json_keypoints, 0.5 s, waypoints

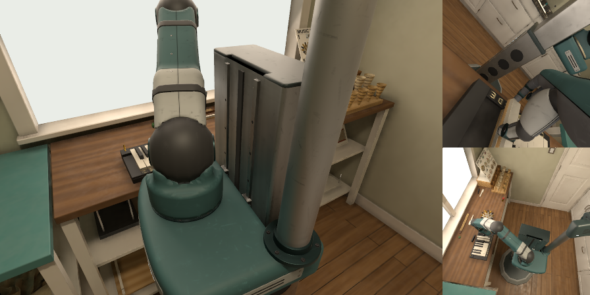R -77 -429 82, 20 1 -98, 5 100 2, 32, tips 15 14 125, 15 77 125, 6 45 63. Base. Camera 152 373 574, -34 -77 -54, -91 41 0
{"arm": {"points": [-100.5, -430.3, 199.6, -78.5, -455.2, 81.4, -75.7, -403.5, 82.4], "thumb": [15.0, 13.9, 124.5], "index": [15.1, 76.6, 125.2], "middle": [6.2, 44.8, 63.0]}, "base": [0.0, 0.0, 0.000]}

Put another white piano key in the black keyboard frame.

{"arm": {"points": [-104.3, -434.1, 171.8, -81.8, -451.7, 53.8, -79.9, -414.9, 54.4], "thumb": [15.8, 26.8, 123.3], "index": [16.2, 64.9, 123.3], "middle": [6.2, 44.3, 63.2]}, "base": [0.1, 0.0, 0.000]}
